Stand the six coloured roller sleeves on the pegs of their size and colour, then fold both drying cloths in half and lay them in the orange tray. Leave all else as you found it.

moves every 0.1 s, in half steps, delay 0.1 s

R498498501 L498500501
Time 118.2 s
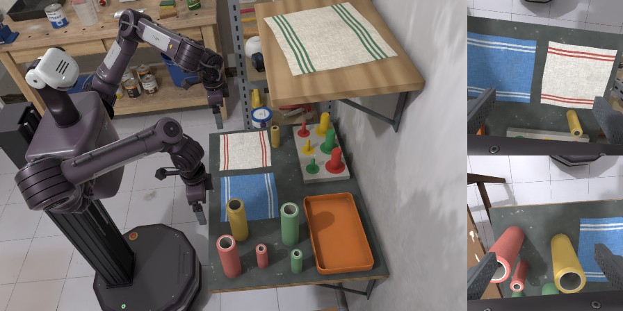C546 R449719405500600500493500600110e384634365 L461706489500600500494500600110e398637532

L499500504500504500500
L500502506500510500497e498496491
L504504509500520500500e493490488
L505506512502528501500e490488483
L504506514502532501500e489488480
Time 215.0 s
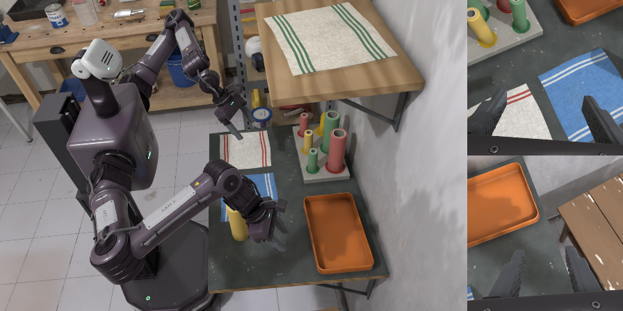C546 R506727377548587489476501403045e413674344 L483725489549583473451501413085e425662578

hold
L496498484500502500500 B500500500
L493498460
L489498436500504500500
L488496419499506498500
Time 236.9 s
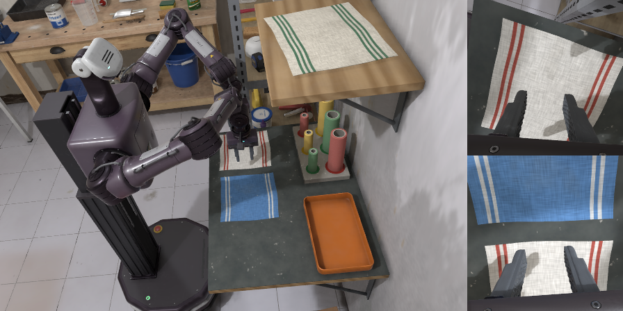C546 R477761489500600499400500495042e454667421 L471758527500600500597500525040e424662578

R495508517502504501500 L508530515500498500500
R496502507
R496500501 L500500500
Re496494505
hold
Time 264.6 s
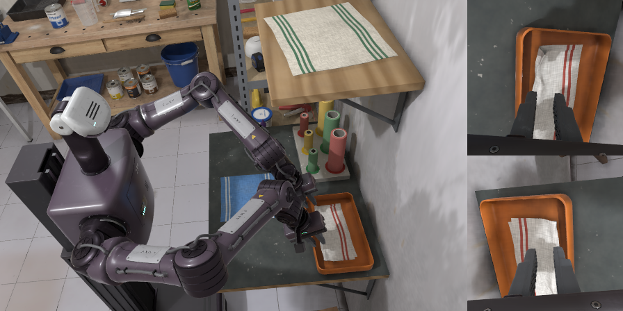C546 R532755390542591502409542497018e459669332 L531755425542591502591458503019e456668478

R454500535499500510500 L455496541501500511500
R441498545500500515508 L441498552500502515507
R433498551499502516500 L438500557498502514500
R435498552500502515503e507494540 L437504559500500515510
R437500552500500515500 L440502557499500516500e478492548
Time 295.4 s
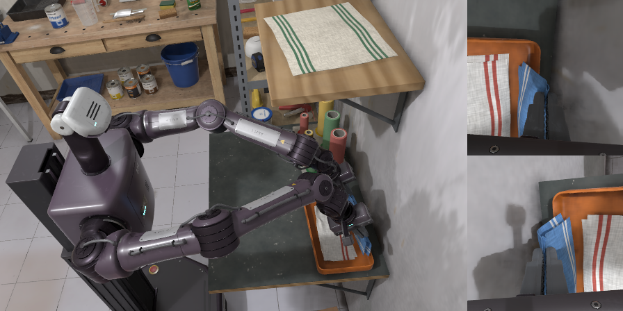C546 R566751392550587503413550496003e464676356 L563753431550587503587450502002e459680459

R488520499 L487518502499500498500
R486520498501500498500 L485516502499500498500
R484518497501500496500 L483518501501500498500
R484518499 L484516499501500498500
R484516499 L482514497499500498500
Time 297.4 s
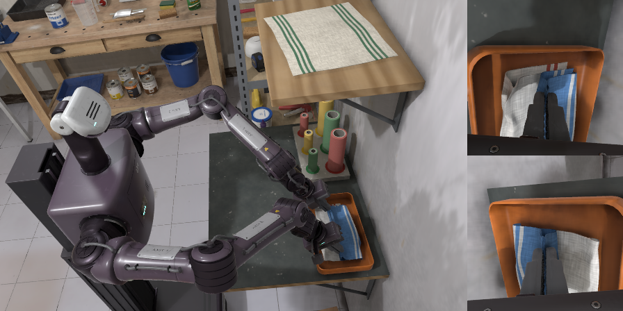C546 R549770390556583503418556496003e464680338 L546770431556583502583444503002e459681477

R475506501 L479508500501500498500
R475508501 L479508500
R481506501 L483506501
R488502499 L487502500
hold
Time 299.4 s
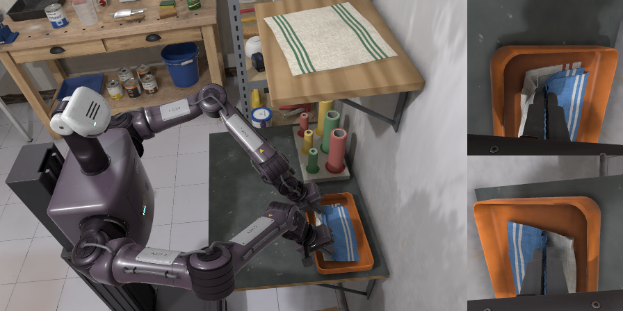C546 R543772391557582503418557497003e463681335 L542773430556582503582443502002e458681480

R498482501500500500500 L496484499500500500500
R492486500 L492484500499500502500
R488484499499500502500 L488480499499500502500
R484478499 L484474499499500502500
R481474501501500504500 L481474501499500504500
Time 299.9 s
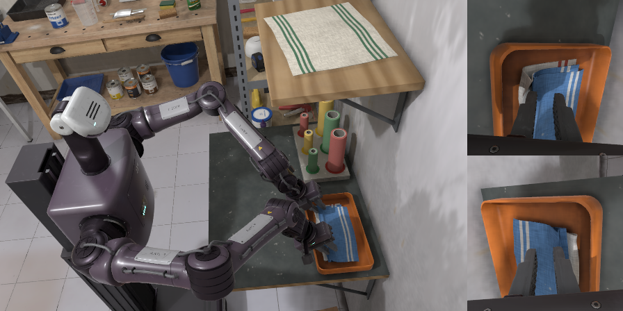C546 R543768390557582503418557496019e462679334 L540769430556583503583444502018e458679481

R482474499501500504500 L481476501501500504500
R482474499500500506500 L484476499501500504500
R484474499500500506500e498482506 L484476499500500506500
R485472500500500508500 L484476499500500508500
R484472499500500508500 L486474498500500508500
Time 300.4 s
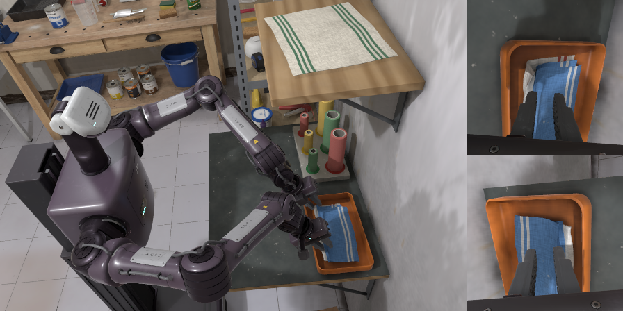C546 R538761390553585503415553497019e461674332 L536762430552585503585448502018e457675482

R484472499500500508500 L485474500500500508500
R485474500500500508500 L485472500499500510500
R485474500499500510500 L484474499499500510500
R485476500497500510500 L484476499500500508500
R487482500498500506500 L487482500500500506500
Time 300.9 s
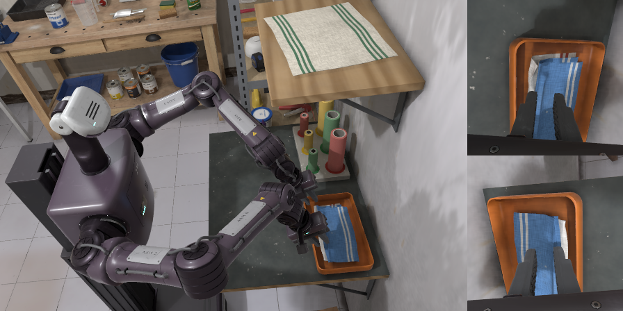C546 R535754390545589503411545496019e459670332 L533755429545589502589455502018e456671483

R492488500 L494488500
R494494498499500502500 L496494499
hold
L498498501
hold
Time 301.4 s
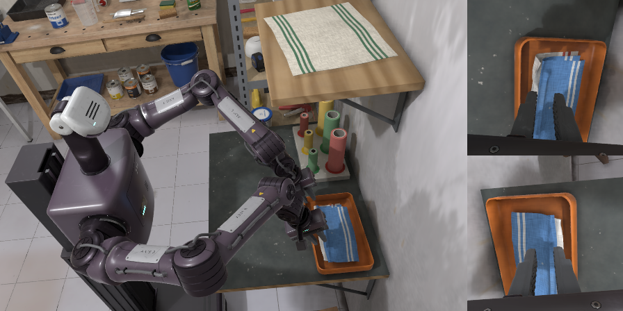C546 R533752390542591502410542496019e459669332 L531753429542591502591458502018e455669482

R496498499500500500503 L497496503500500500507
R492496498 L488488505500506500500
R487492496500500500510 L479476508499514498522
R479488494 L467460520500522494500
R473484492501500502517 L456450529500528492521e464470567
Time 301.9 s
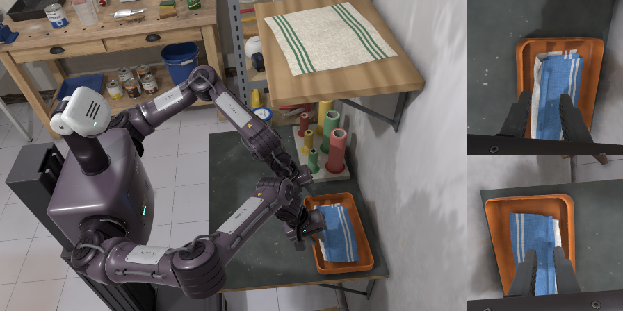C546 R531751389542591502409542496026e459668331 L528749430543590499590457496039e454668486

R470482489 L453448534502530492500
R470484487499500502507 L454450537507530492510
R470484487 L462456537513528491500
R470484489499502502508 L467464540519526491506
R472484488 L473470542524522490500
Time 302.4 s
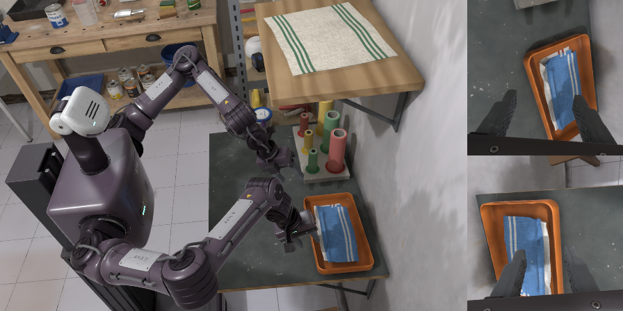C546 R524747386541591502409541496049e455666325 L517736440550586492581451468069e442660504

R472486488499500502507 L477474543524518488505
R470484489e489488488 L479478544526516489500e476478512
R469482491499500502507 L479482544528516489505
R470482489501500502500 L479482544529514488500
R470484487501500502507 L481484542527514487505
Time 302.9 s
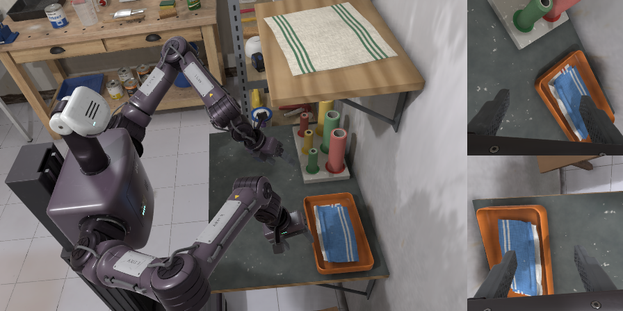C546 R516742383539592502408539496065e452663321 L511730452558581504568454443079e433654510

R472484488499500502500 L481484542528514489500
R474484490499500502507 L482484541528514489505
R472484488499500502500 L484484541527514487500
R472484488499500502507e484484491 L486486542527514487505
R472484488499500502500e483480493 L486482542529514488500e478494512
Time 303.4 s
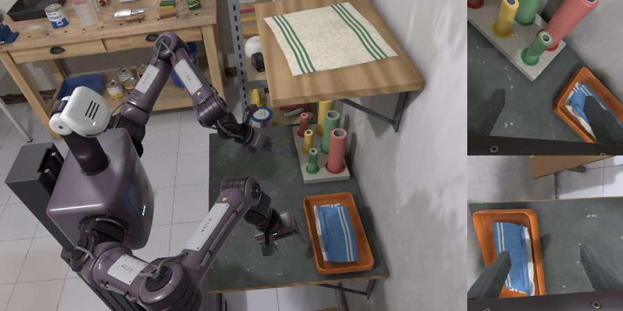C546 R509738380538593502407538496085e448662315 L507726464568571515554464424094e427652515

R472484490499500502508e483480493 L486482542528514489504e475494514
R470484489e484486491 L486482542528514489500
R472484490499500502507e484490489 L483482543527514487505
R472484490e484486491 L484480541527514487500
R472484488499500502507e479480494 L482480539529514488505
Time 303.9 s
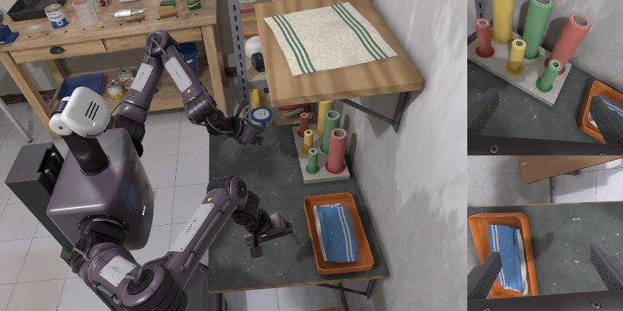C546 R502734377536593502407536496101e442657312 L503721476578558522539481410103e418653521

R472484488501500502500e478484489 L482480539529514488500e463536541
R472486488501500502500 L482480539526514489500e460558551
R478490491499500502500 L487486530519510491500e467552540
R487492496 L492492519512506493500e481536522
Le493518508
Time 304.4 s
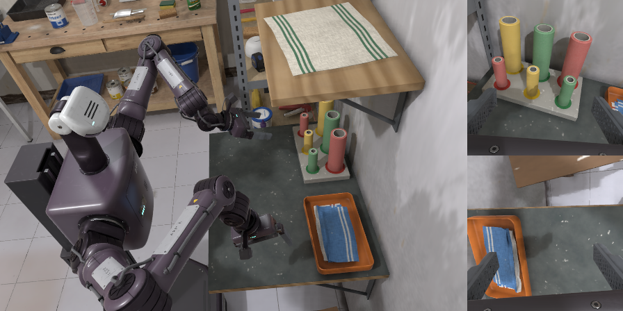C546 R495731374535594502406535496108e437653309 L499717485586545524527500404108e408663532

R497498497
L497498497
hold
hold
R498498499
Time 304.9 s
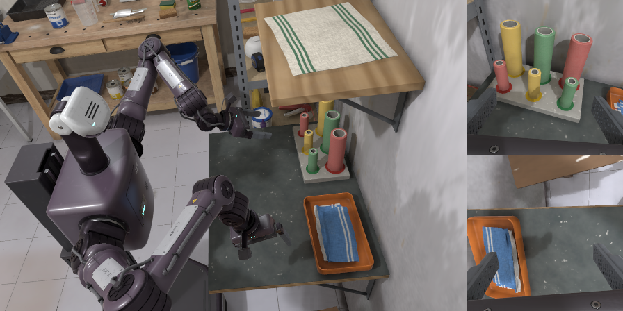C546 R495730374535594502406535496108e436653309 L499717486587544524526501404108e406666533

R499498498
hold
hold
hold
hold
hold
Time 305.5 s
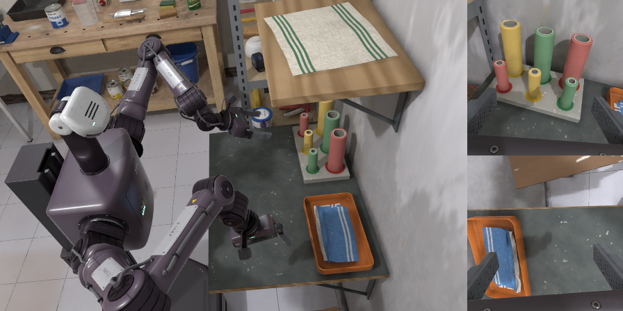C546 R495730374535594502406535496108e436653308 L499717486587544524527501404108e406666533

hold
hold
hold
hold
hold
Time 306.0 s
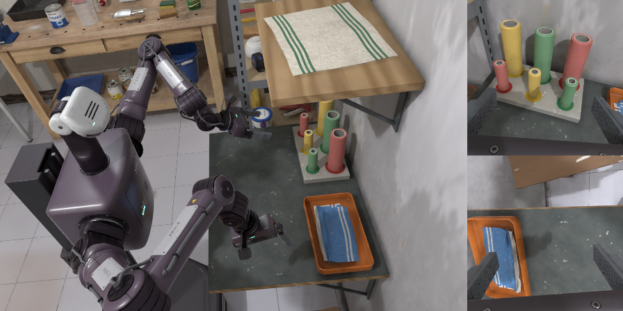C546 R495730374535594502406535496108e436653308 L499717486587544524527501404108e406666533

done
